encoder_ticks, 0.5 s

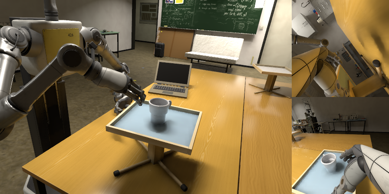R joints 37 42 -15 123 62 -79 62, 628 -145 346, -7 64 -76, 99 12 1, 103, tips 9 -8 133, 25 111 135, 6 110 135, -11 111 132. L joints 5 48 -55 116 3 15 -63, 485 82 123, 88 -47 1, 47 88 -2, 77, tips 11 -4 134, 25 -98 136, 6 -98 135, -11 -99 132. Torso joints 709. Base. Camera 997 -680 612, -44 81 -39, 87 50 5
2473,2526,1883,3442,2754,1154,2753,103,9,-8,133,25,111,135,6,110,135,-11,111,132,2104,2600,1425,3366,2085,2221,1332,77,11,-4,134,25,-98,136,6,-98,135,-11,-99,132,709,0,0,2048

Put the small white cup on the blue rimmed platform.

2461,2554,1915,3466,2793,1138,2760,103,9,-8,133,25,111,135,7,111,135,-11,111,132,2103,2599,1425,3365,2085,2221,1332,77,11,-5,134,25,-98,136,7,-98,135,-11,-99,132,709,0,0,2048
